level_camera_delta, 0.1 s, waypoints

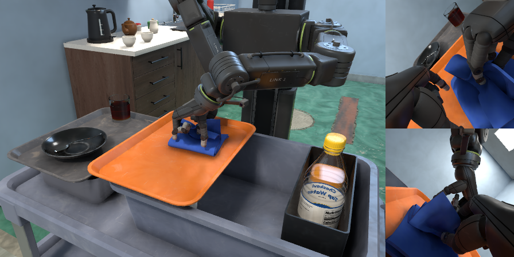R 20 358 723, -32 76 -56, -34 -64 -68, 0, tips 12 35 102, 13 49 104, 6 38 53, -8 36 47, -18 35 43. L -10 348 663, -3 100 -7, 88 -1 -48, 46, tips 12 1 104, 12 -79 105, 5 -37 62, -8 -34 55, -17 -33 50. Camera 1291, 0 43 90, 100 0 0

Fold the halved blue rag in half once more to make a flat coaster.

R501500500t503519490i504478489r500500500l500500500 L506507513500500500499t500500500i500500500m500500500l500500500
